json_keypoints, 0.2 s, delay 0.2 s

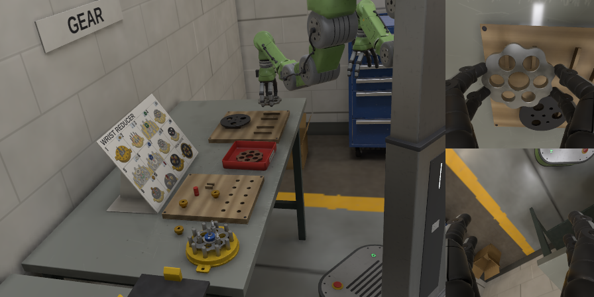R 377 -373 143, 0 0 -100, 0 100 0, 126, tips 18 -74 147, 18 74 147, -18 74 147, -18 -74 147. L 593 2 87, 1 0 -100, -58 82 0, 87, tips 19 53 147, 18 -50 147, -18 -50 147, -18 53 147. Base. Camera -744 1220 761, 74 -51 -44, -62 -77 -14
{"right": {"points": [377.2, -373.3, 263.5, 377.0, -446.2, 143.3, 377.0, -300.1, 143.6], "thumb": [18.4, -73.8, 146.7], "index": [18.4, 73.7, 146.7], "middle": [-18.4, 73.7, 146.7], "ring": [-18.4, -73.7, 146.7]}, "left": {"points": [592.2, 1.7, 207.3, 562.0, 45.7, 87.2, 623.7, -42.0, 87.4], "thumb": [18.8, 53.1, 147.3], "index": [18.4, -50.1, 147.1], "middle": [-18.4, -50.1, 146.6], "ring": [-18.4, 53.0, 146.9]}, "base": [0.0, 0.0, 0.000]}

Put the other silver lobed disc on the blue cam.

{"right": {"points": [377.2, -375.0, 263.0, 377.0, -447.7, 142.7, 377.0, -301.6, 143.2]}, "left": {"points": [592.5, 0.2, 208.4, 566.6, 38.1, 88.3, 619.8, -37.3, 88.5], "thumb": [18.6, 41.4, 147.6], "index": [18.4, -30.9, 146.5], "middle": [-18.4, -29.2, 145.5], "ring": [-18.4, 30.5, 146.6]}, "base": [-5.3, 8.6, 0.053]}
